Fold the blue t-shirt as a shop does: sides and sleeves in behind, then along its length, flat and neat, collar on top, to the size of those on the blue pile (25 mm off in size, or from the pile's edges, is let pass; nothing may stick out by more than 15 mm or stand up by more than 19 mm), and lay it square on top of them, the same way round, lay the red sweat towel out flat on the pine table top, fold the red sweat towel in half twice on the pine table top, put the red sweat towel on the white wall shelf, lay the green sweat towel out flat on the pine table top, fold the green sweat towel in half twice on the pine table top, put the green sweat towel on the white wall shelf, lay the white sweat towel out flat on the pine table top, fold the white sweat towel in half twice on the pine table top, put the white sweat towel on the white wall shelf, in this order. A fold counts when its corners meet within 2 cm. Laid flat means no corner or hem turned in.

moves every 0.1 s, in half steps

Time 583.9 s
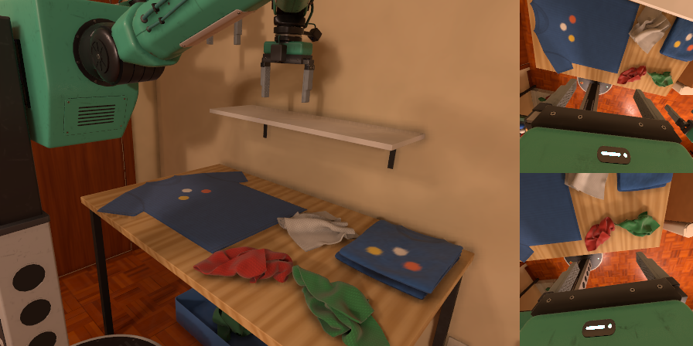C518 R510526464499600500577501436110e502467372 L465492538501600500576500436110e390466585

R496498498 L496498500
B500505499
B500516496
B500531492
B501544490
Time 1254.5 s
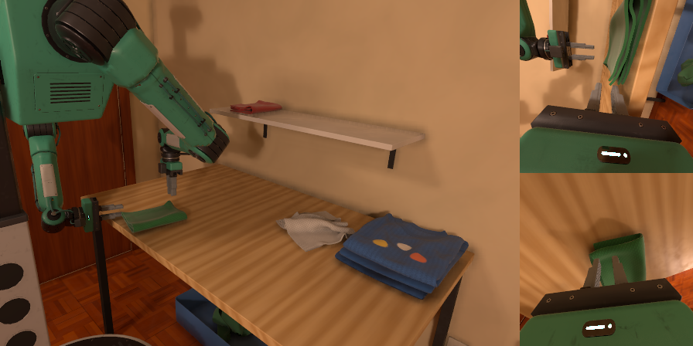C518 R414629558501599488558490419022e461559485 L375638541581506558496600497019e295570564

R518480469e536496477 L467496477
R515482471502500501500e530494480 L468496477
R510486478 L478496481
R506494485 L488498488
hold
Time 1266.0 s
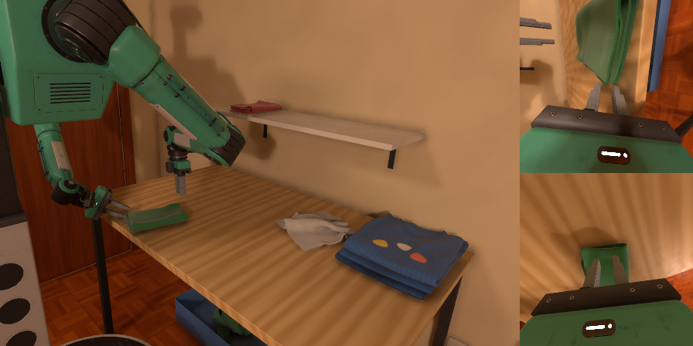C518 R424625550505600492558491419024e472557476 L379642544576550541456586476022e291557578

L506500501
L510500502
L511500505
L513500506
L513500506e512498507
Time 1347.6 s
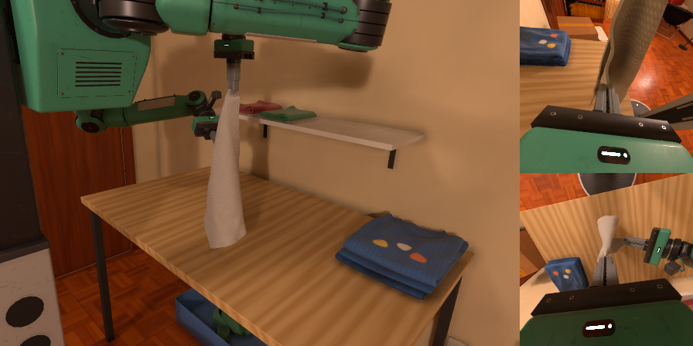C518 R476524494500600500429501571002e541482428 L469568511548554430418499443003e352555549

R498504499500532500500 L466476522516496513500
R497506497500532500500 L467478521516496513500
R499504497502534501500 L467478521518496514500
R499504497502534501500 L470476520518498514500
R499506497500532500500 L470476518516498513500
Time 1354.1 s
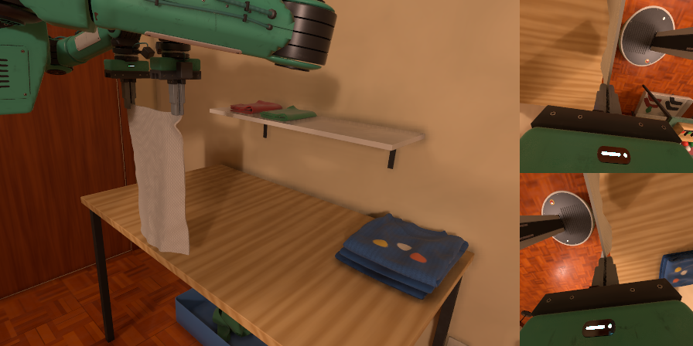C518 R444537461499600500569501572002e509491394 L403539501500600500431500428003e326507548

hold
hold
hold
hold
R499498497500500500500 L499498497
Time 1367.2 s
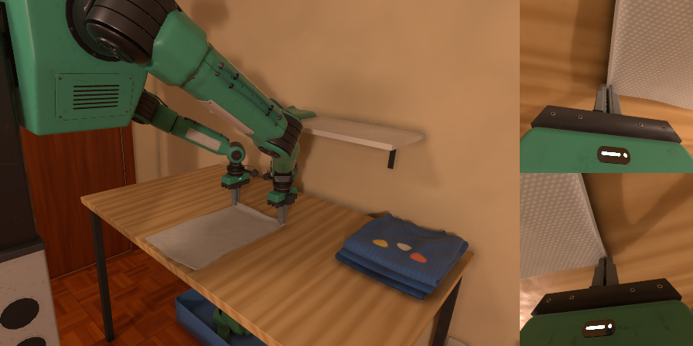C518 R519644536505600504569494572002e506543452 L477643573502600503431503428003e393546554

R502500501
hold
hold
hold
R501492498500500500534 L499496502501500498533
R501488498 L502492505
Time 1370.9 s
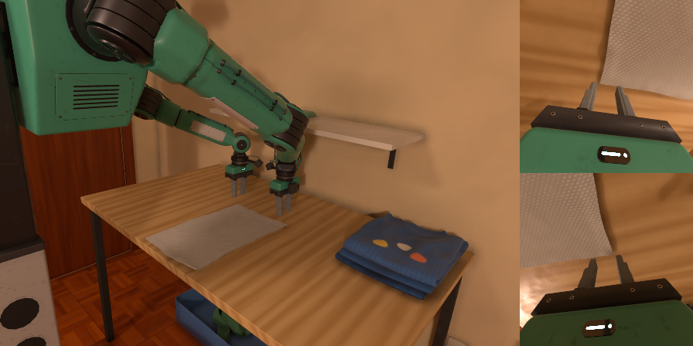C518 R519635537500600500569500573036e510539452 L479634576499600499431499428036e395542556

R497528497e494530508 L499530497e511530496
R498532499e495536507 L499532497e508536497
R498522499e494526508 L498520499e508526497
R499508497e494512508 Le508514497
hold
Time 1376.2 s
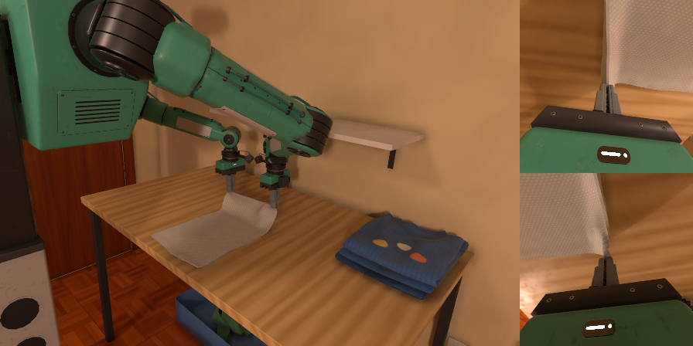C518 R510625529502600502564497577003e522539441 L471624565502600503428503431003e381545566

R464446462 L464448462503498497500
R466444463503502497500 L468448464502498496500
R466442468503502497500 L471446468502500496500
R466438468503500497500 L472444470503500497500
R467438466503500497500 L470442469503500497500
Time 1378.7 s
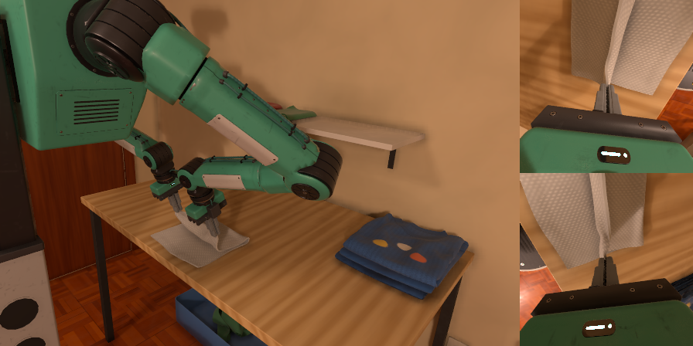C518 R464630482522595523566468569003e523554413 L430630523522595524435532431003e345555563

R476526474504500495500 L477524477504500495500
R478522475504500495500 L479518478505500493500e491510490
R480518476504500495500 L481516479504500495500
R478516475504500495500 L483514479504500495500
R479514478506500496500e490514498 L483514479504500495500
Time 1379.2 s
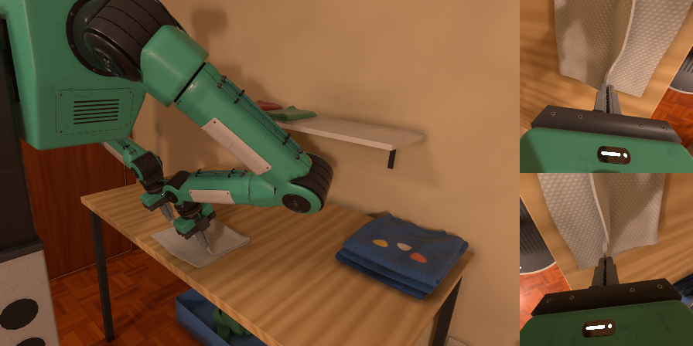C518 R458636476526593527564463567003e519559411 L425635518526593527436537433003e342558560

R479512478506500496500 L482512481504500495500
R480508480504500495500 L484508482506500496500
R482506481504500495500 L483506484
R485506485 L489504486503500497500
R490502489 L491502490503500497500
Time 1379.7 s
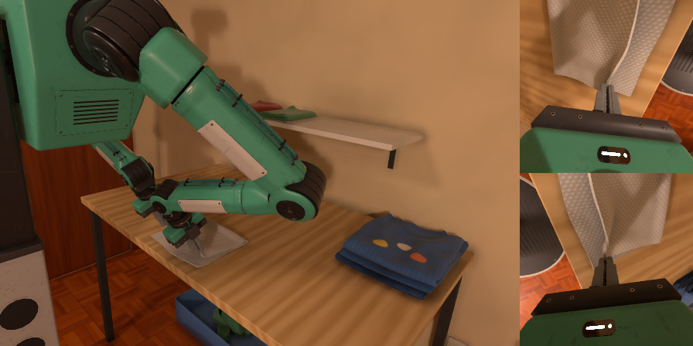C518 R454638472528591530563459566003e516563409 L421637514528591530437542434003e340561557

R496500494501500498500
hold
hold
hold
hold
R495500496503500499500 L495500496501500498500
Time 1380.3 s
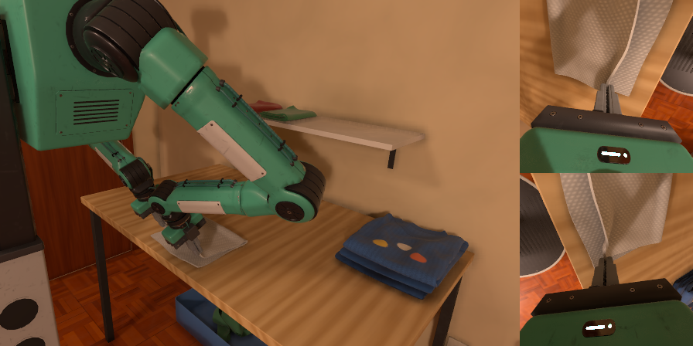C518 R454638471529591530563458565003e515564409 L421637514529591531437542434003e339562557

R492502492 L492502492502500496500
R490504489503500497500 L490504489503500497500
R490508489504500495500 L490506489503500497500
R493512491504500495500 L491512490504500495500
R496514494503500497500 L494514493
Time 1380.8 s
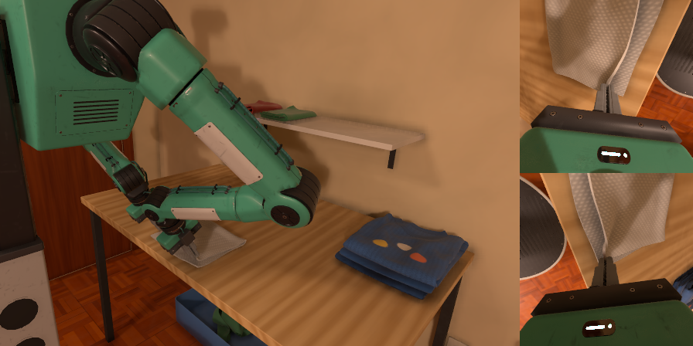C518 R452641469532589533562454564003e513566408 L418640511531589533439546435003e337563555

R496514494 L496514494503500499500
R497510497501500498500 L497510497503500499500
R499504497 L499506497
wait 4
R500500500
hold
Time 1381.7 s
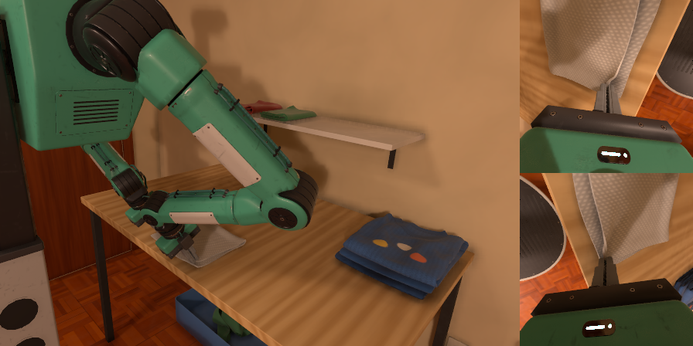C518 R451643469532589533561454564003e512567408 L418642511532588534439547436003e337565554

R500498500
hold
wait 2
R498498499500500500525 L498498499500500500526
L498496499
R498494499 L501494498
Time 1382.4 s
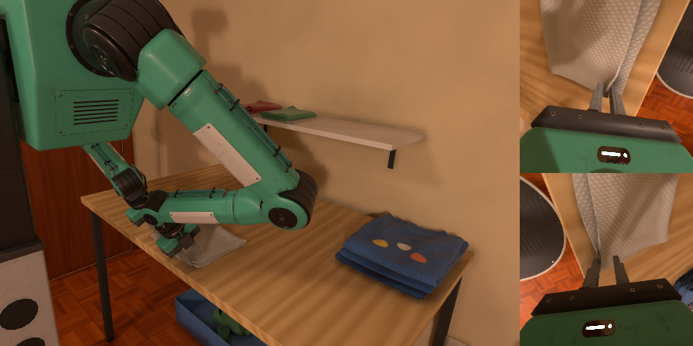C518 R451643469532589533561454564028e512567408 L418642511532589534439546436024e337564554

R501492498 L501492498
R501486498 L499486497
R499482497 L498482499
R498476499 L498476499
R498472499e508490506 L499472497e504490511
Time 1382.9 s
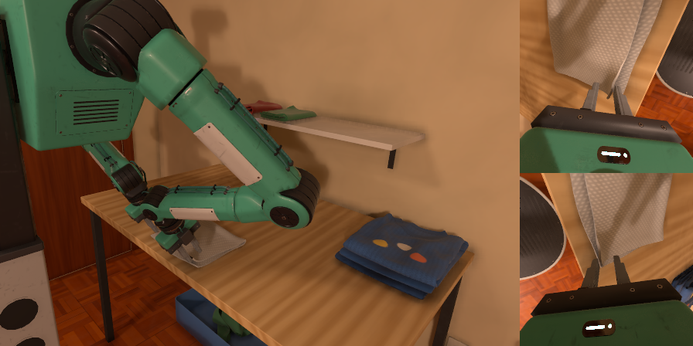C518 R451639469532589533561454564028e513566408 L418638511532589534439546436029e337564555

R499470497e510488507 L501470498
R499474497 L500472500
R501484498 L498484499
L498494499
R498498499
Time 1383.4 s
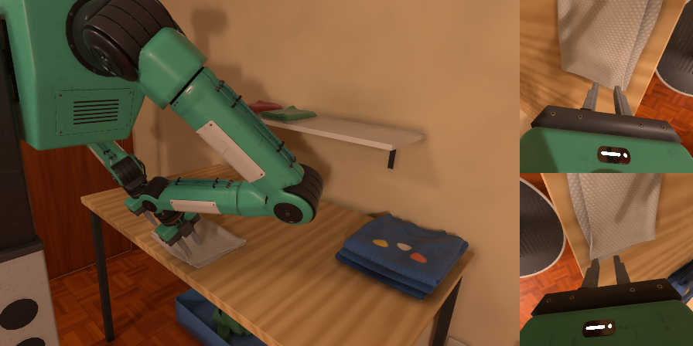C518 R451634469532589533561454564028e515565409 L418632511532589534439547436029e337562556

hold
hold
hold
R497504497496500505500
R493508495492500509500
R490514493487500514500
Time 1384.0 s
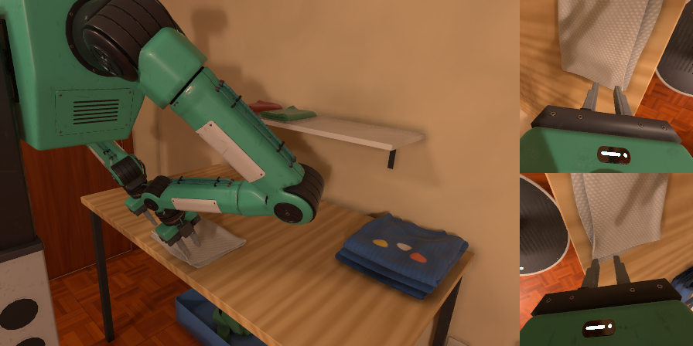C518 R450635468528591529563459566028e515564409 L418632511532589534439547436029e337562556

R489520491481500518500
R489524491478500521500
R491526492480500520500
R494528493484500517500
R497526497488500512500
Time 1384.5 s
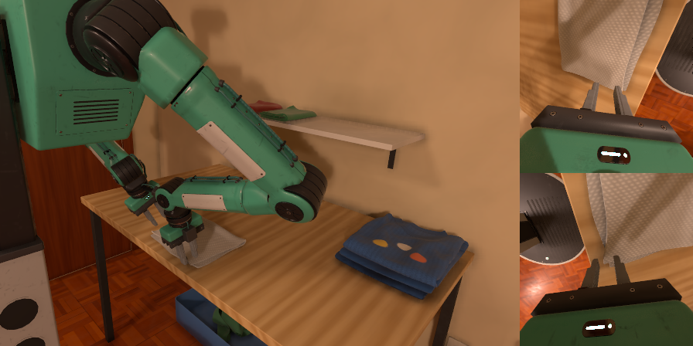C518 R448642467512598513568483571028e516563408 L418632511532589534439547436029e337562556

R497524497492500508500
R499518497e499500508
R499508497
hold
hold
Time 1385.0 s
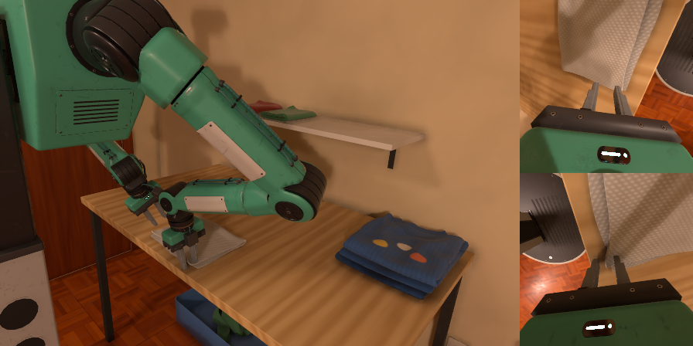C518 R448646467510599511569486571028e516563409 L418632511532589534439546436029e337562556

R504500502498500499492
R505498504
R504498506500500500495
R503500503
R502500501
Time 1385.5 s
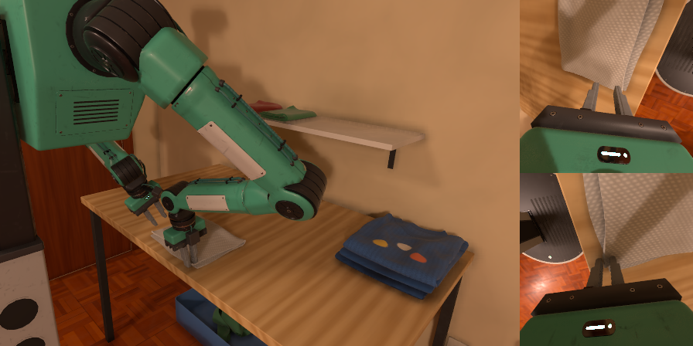C518 R449645468510599510569486571015e516563410 L418632511532589534439547436029e337562556

hold
hold
R504498502500500500494
R505498504
R505500504500500500497
hold
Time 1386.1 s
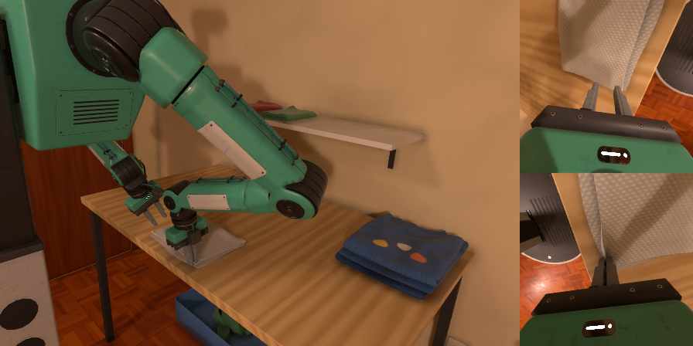C518 R450645469510599510569486571003e516563410 L418633511532589534439547436029e337562556

R500498500500500500497
hold
hold
hold
R501492498
R502484501
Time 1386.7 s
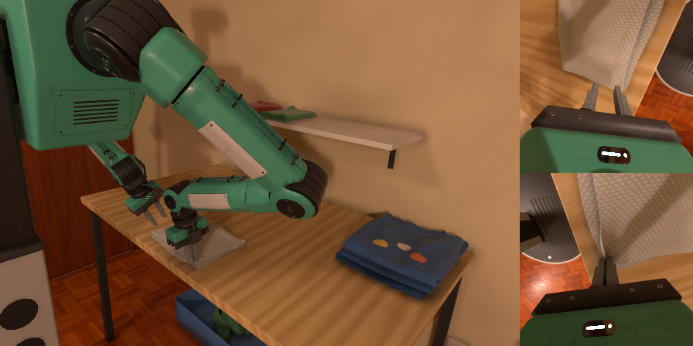C518 R450645469510599510569486572003e517562410 L418632511532589534439547436029e337562556

R504474502
R505468504
R510464507
R513462510
R515464511
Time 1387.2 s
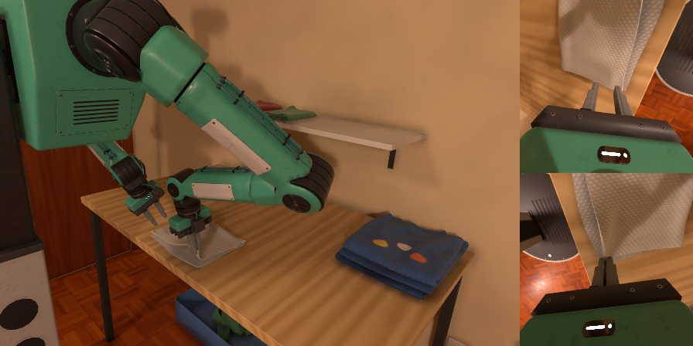C518 R452636471510599510568486572003e520559411 L418632511532589534439547436029e337562556

R515470511
R511486505
R506504496
R500522489
R499534487
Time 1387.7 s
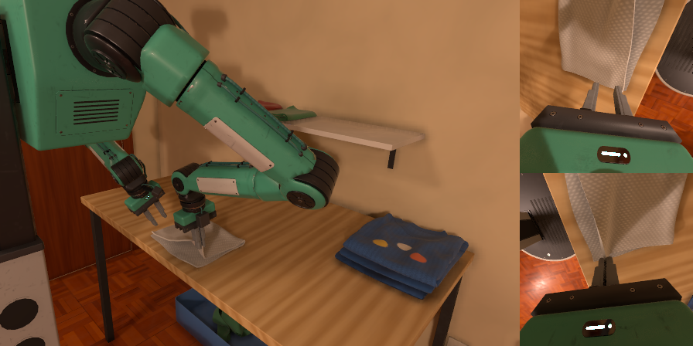C518 R455635471510599510569486572003e521557410 L418632511532589534439547436029e337562556

R497536488e493508495
R494532489e495508498
R493526491
R496518494
R497508497
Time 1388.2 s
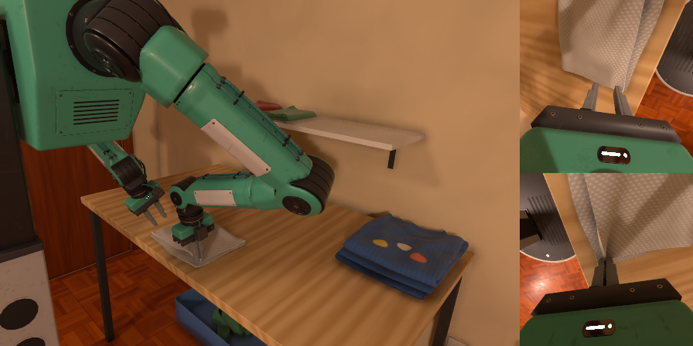C518 R454643469510599510569486572003e519560409 L418632511532589534439546436029e337562556

hold
hold
hold
R495502496
R492506494
hold
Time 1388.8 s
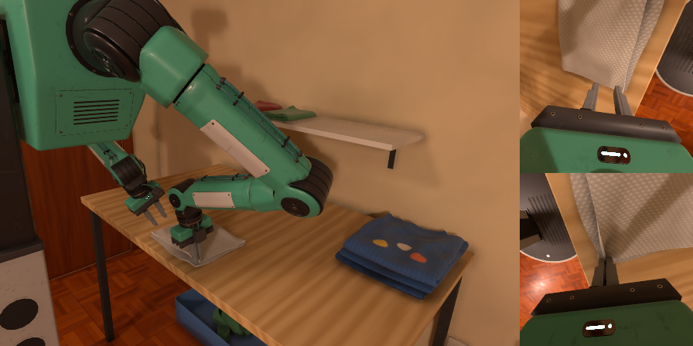C518 R453644468510599510569486572003e518561409 L418632511532589534439547436029e337562556

hold
R498500499
hold
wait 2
R496500494500500500521
R491500490
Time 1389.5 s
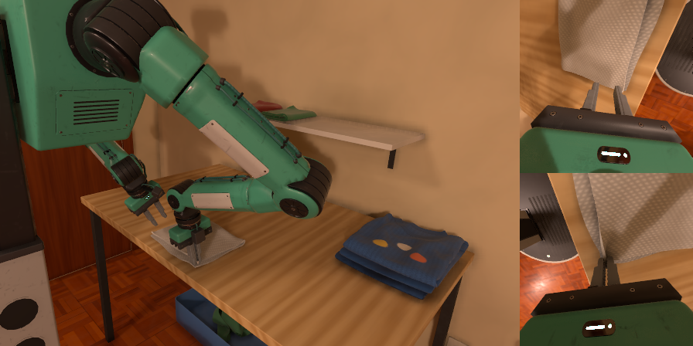C518 R452645468510599510569487572015e518561409 L418632511532589534439547436029e337562556

R491500490
R492498492
R496492494
R497484497
R498472499
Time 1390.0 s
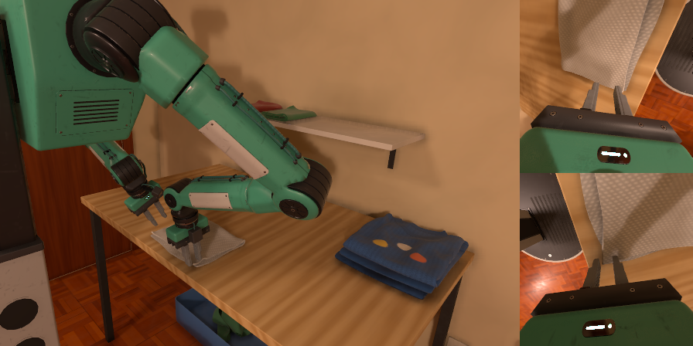C518 R451642466510599510569486572024e518561408 L418632511532589534439546436029e337562556

R498464499
R500458500
R498458499
R499474497
R499490497
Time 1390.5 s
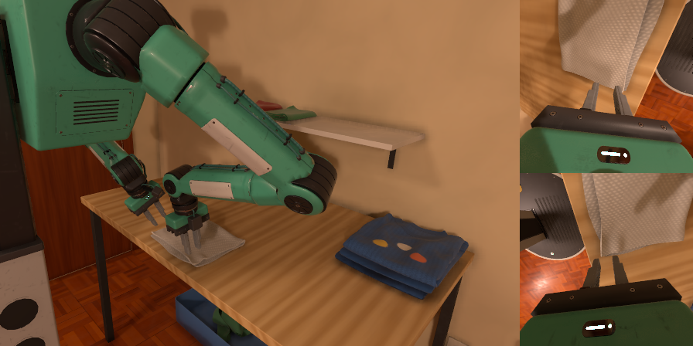C518 R451633466510599510569486572024e520559408 L418632511532589534439547436029e337562556

hold
hold
R505500513499500502540e503492512 L509500504497500503540
R512500527498500504540e506488522 L522500510492500508540
R518500543497500503540 L534502517485500513540
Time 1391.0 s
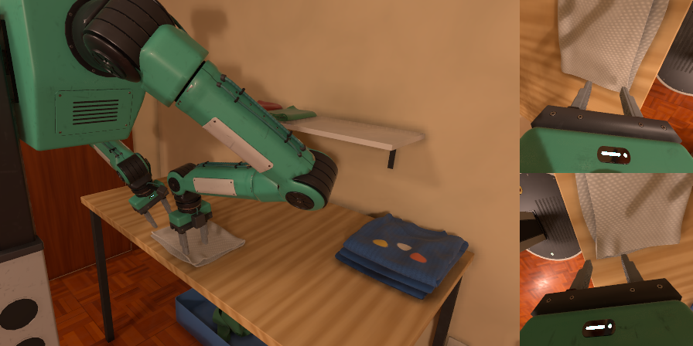C518 R453634470508599508569488572066e521557410 L421633513528591530437541434065e339561557

R520502550496500505534 L541504520481500518536
R521504551495500507500 L541504520480500520500
R519504546495500507500 L536504518480500520500
R517504542496500505500 L530504515479500519500
R515508535496500505500 L527506512479500517500
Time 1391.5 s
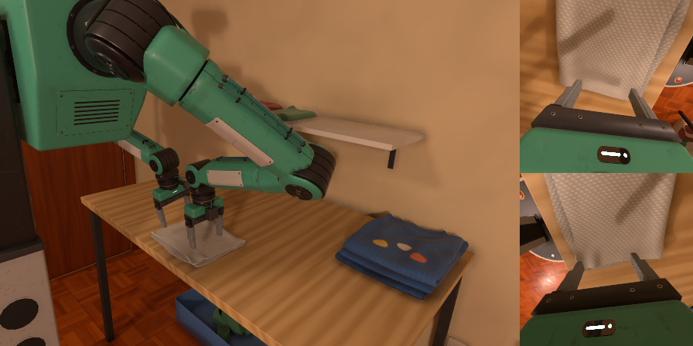C518 R458635484503600504569495572089e521555418 L431635518511599512432516429090e350558561

R516514533496500505500 L523512512485498515500
R515520531497500503500 L521520511488498512500
R512526523497500503500 L516526509489500510500
R507528514497500503500 L510528507490500509500
R504526506 L505526502493500506500
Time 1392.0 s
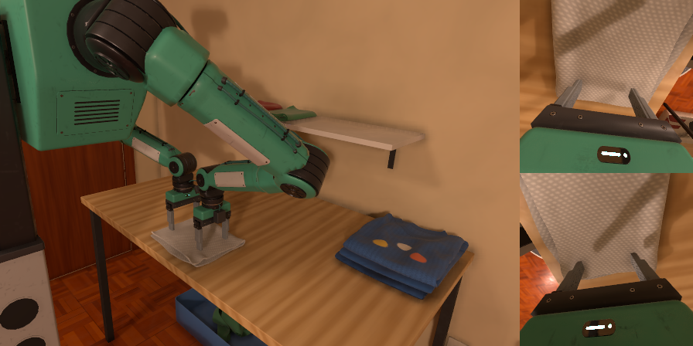C518 R462642490500600499569500572089e519556422 L436641521500600500431500427090e357559561

R500522500 L500522500
R499514497 L499514497e507500499
R499508497 L499508497
R500504500
hold
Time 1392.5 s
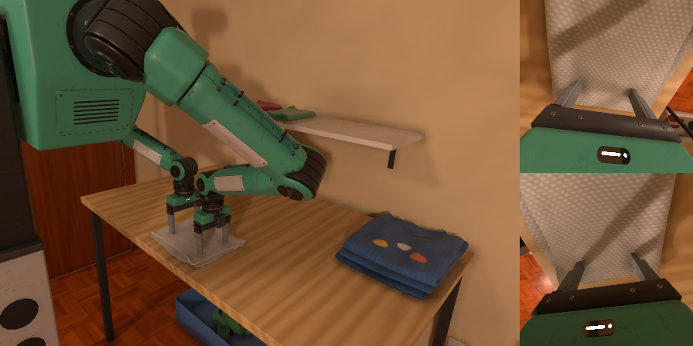C518 R462645490500600500569500572090e517558422 L436644521500600500431500427090e358559560

hold
R496500494500502500500 L500502496500502500500
R494500489500506500500 L499500493500504500500
R493500482500508500500 L498500490500508500500
R491500476500508500500 L499500487500510500500
R489500476500510500500e501502487 L500500485500510500500
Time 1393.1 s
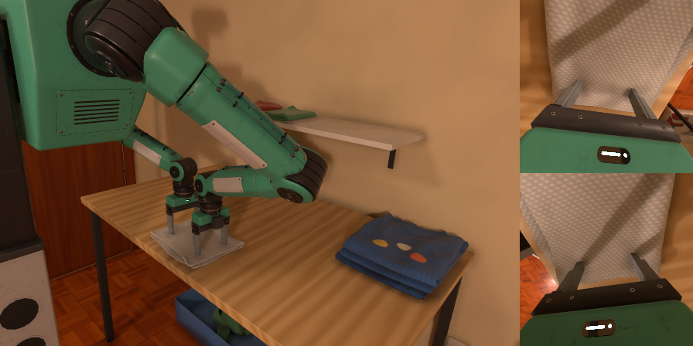C518 R460645487500600500573501569089e517559420 L436644519500600500428500431090e359559560

R489500476500510500500e501502487 L500500485500510500500
R489502476500510500500e500506485 L500500485500510500500
R487502475500510500500e498508484 L498500484500510500500
R487500475500510500500 L498500484500510500500
R489500476500510500500 L498500484500508500500
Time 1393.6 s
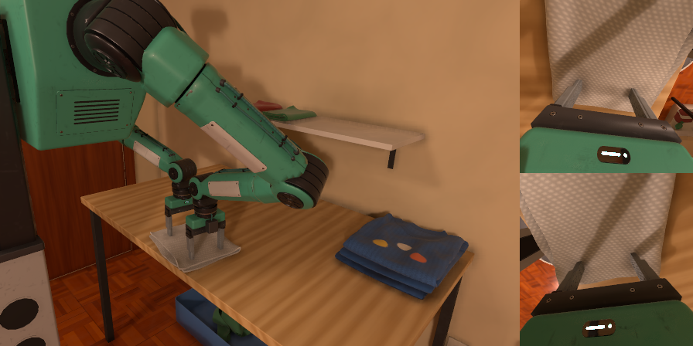C518 R457645482500600500579500562089e517560416 L436644516500600501422500438090e361559560

R489502476500510500500 L499500482500508500500
R489502476500508500500 L501500483500510500500
R491500481500506500500 L501500487500508500500
R494500484500506500500 L500500491497506501500
hold
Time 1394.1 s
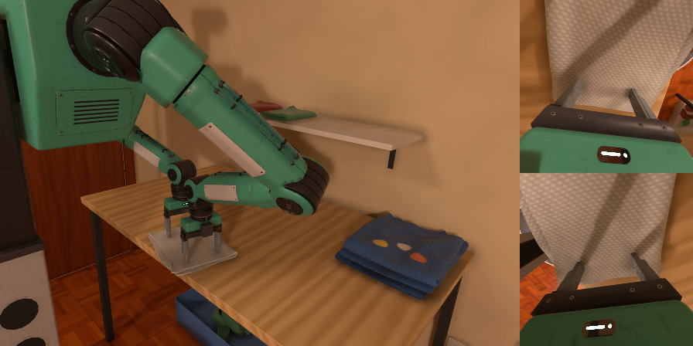C518 R455645477499600500583500556089e517562412 L437644512500600500417500444090e362560559

R498502495 L497500497500500500500
hold
L499500497
R499498497 L499498497
R499488497 L498486499
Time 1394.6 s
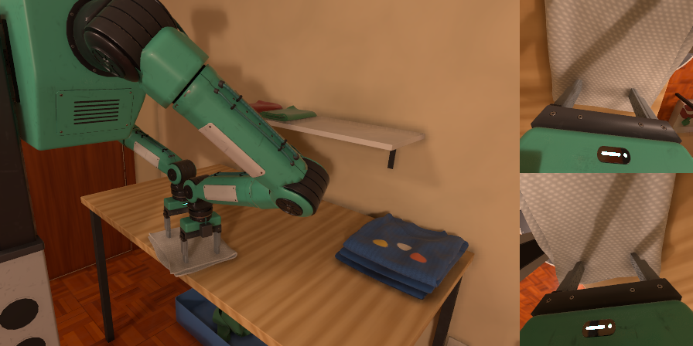C518 R455645476499600500583500555089e517562412 L436644512500600500417500444090e362560559

R499474497 L500474500
R498466499 L500468500
R498468499 L499468497
R498482499 L501480498
L500492500
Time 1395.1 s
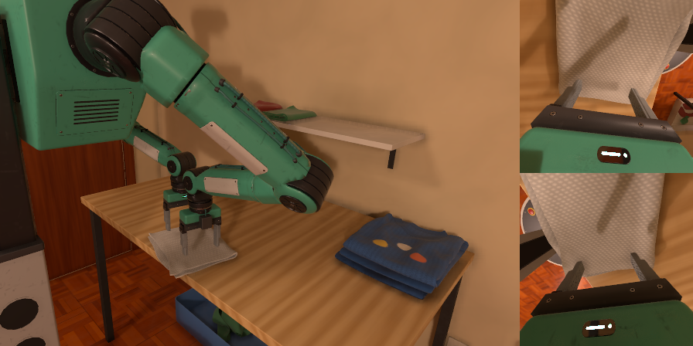C518 R455639476500600500583500555089e518560411 L437638512500600500417500444090e362558561

R500498500
hold
R498496499500500500492 L499496497501502498492
R502480496500506500500 L494480493504506495500
R506466496500512500492 L490462489509512493492
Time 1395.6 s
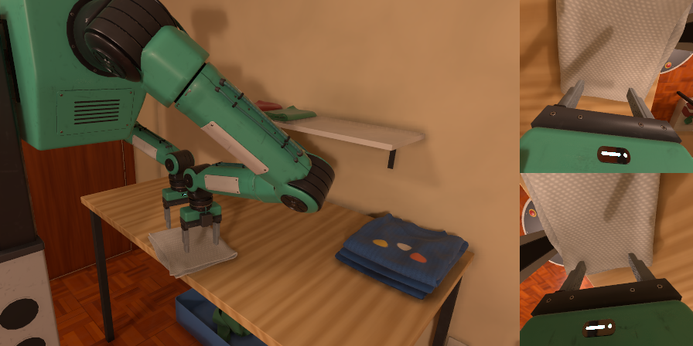C518 R455636476499600500585501553074e519559411 L436635511502600502415503447074e361557561

R511464496500518500500 L483458484515520491500
R513470495500520500492 L480462480519526486492
R516482494500520500500 L481470479522528485500
R518488495502520501492e511490485 L480478476523526488492
R519492495502518501500 L480484476524526489500
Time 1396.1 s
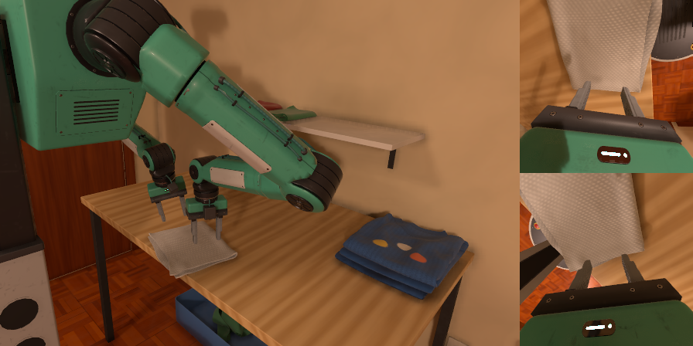C518 R460630475499600500593501536057e521557407 L431626506516597519407521471058e361556563

R521492496502518501492 L480484476525528487492
R519494495500518500500 L482486477523528486500
R518494495500520500492 L482486477523528488492
R517496496501518503500 L484488478523526488500e515502496
R518496499501518503496 L484490478523526486496e518504495
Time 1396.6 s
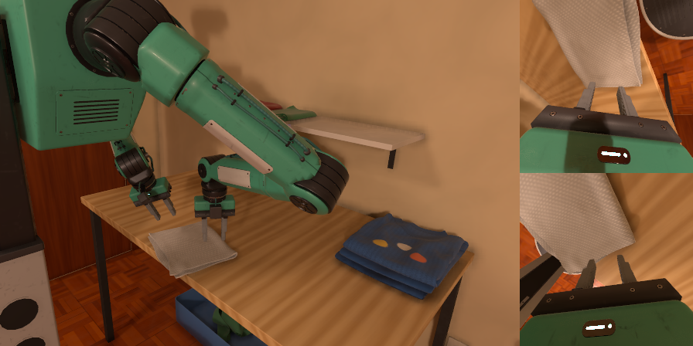C518 R466629474498600501598502519037e523556402 L426623500535588534407536502038e363557561

R516498498502518501500 L485490478523528486500
R513498499502518501500 L485492478523528488500
R513496501500520500500 L487492479523528488500
R511498500500520500500 L488494477524526489500e502518486
R508500501502520501500 L489496480528522497500e485532474
